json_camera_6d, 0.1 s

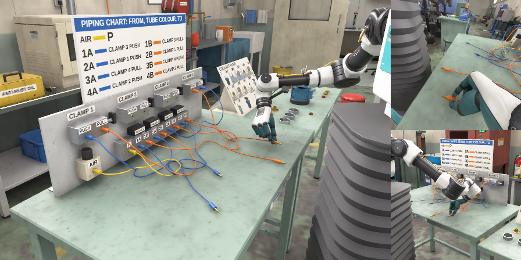R 310 40 1208, 38 92 7, -61 30 -74, 1, tips 16 34 125, 16 56 126, 7 45 66, -10 42 59, -21 40 53. Base. Camera 528, 1 -92 -38
{"arm": {"position": [0.310, 0.040, 1.208], "rotation": [0.702, -0.234, -0.672, -0.605, 0.301, -0.737], "gripper": 0.001, "thumb": [0.016, 0.034, 0.125], "index": [0.016, 0.056, 0.126], "middle": [0.007, 0.045, 0.066], "ring": [-0.010, 0.042, 0.059], "little": [-0.021, 0.040, 0.053]}, "base": [0.000, 0.000, 0.000]}

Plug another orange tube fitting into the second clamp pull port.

{"arm": {"position": [0.308, 0.043, 1.193], "rotation": [0.680, -0.224, -0.698, -0.637, 0.290, -0.714], "gripper": 0.000, "thumb": [0.016, 0.041, 0.123], "index": [0.017, 0.049, 0.123], "middle": [0.007, 0.044, 0.066], "ring": [-0.010, 0.042, 0.058], "little": [-0.021, 0.041, 0.053]}, "base": [0.000, 0.000, 0.000]}
